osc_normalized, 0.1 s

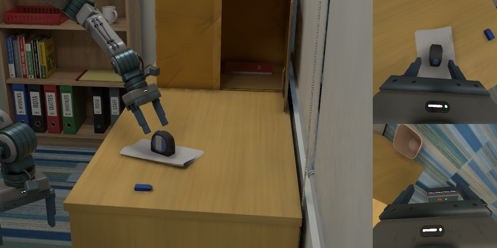R 691 69 40, 0 0 -100, 0 -100 0, 110. L 452 584 81, 52 13 -84, 25 -97 0, 70. Camera 1751 -306 720, -73 57 -37, 61 79 0

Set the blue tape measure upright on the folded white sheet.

[0.000, 0.000, 0.000, 0.000, 0.000, 0.000, -1.00, -0.022, -0.008, 0.071, 0.000, 0.000, 0.000, -0.27]
